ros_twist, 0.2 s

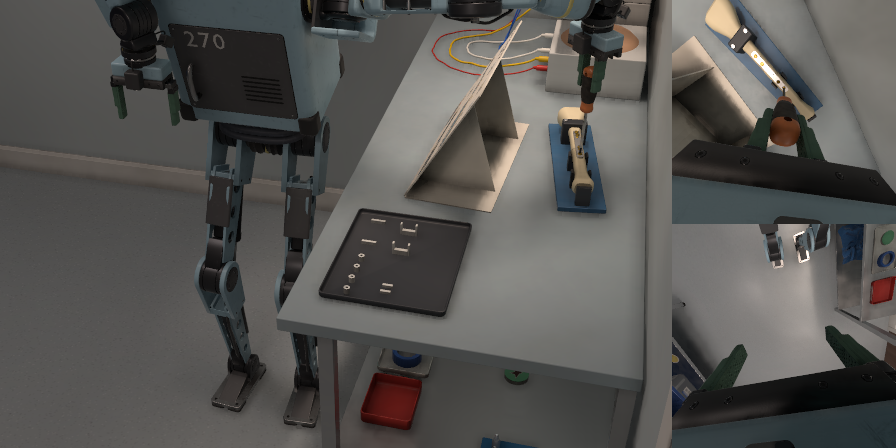R 278 -111 203, 0 0 -100, 0 100 0, 110. L -32 751 235, -1 0 -100, 72 70 -1, 31. Base. Camera 1792 782 1060, -79 -26 -55, -29 96 -2

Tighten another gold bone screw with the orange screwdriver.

right_twist: {linear: {x: 0.000, y: 0.000, z: 0.000}, angular: {x: 0.00, y: 0.00, z: 0.00}}
right_gripper: {position: 0.110}
left_twist: {linear: {x: 0.000, y: 0.000, z: 0.000}, angular: {x: -0.03, y: 0.00, z: -2.15}}
left_gripper: {position: 0.022}
cmd_vel: {linear: {x: 0.000, y: 0.000}, angular: {z: 0.00}}
